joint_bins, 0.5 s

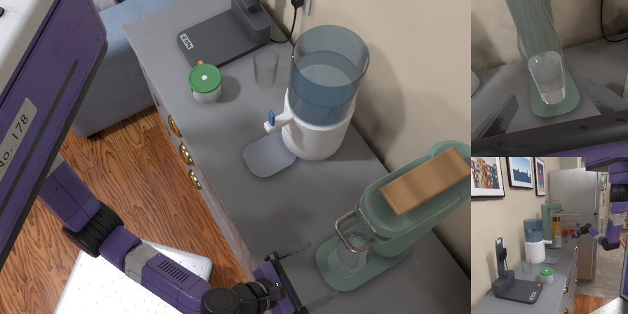R joints 138 14 -31 91 62 -69 118, 288 -594 110, 60 -67 -45, -74 -67 0, 110. Torso joints 530. Camera 63 -511 1164, 38 15 -91, 28 -96 -4

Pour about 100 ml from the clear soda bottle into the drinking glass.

98 146 125 92 132 164 129 254 128
